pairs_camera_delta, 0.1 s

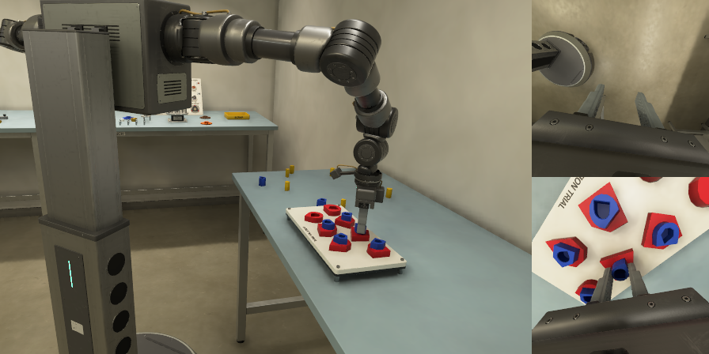R 256 131 1048, -4 95 31, 26 -29 92, 28. L -714 -187 1609, -5 95 31, -12 -31 94, 56. Base. Camera 1357, 4 -95 -31

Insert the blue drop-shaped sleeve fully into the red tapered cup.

R: position x=+0 y=+4 z=+2 rotation rx=+0.1 ry=+0.1 rz=-0.1 grip=-4 | L: position x=+0 y=+0 z=+0 | base forward=+0 left=+0 turn_left=+0.0
